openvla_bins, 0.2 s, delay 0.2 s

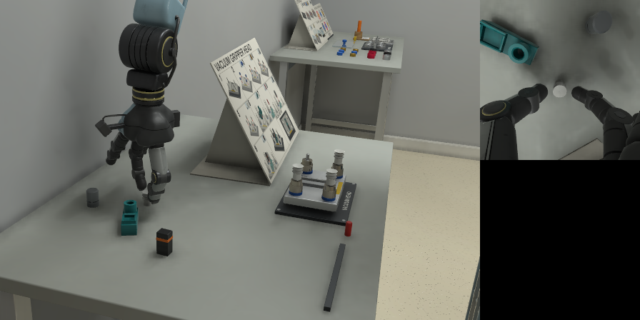R -186 52 1096, -8 91 40, -53 -37 76, 36, tips 0 -31 175, 30 124 157, 0 28 178, -30 124 157. Base. Camera 488, 5 -93 -35

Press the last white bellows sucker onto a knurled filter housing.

128 129 128 128 128 128 61 128 128 128 128 128 128 128 128 128 128 128 128 128 128 128
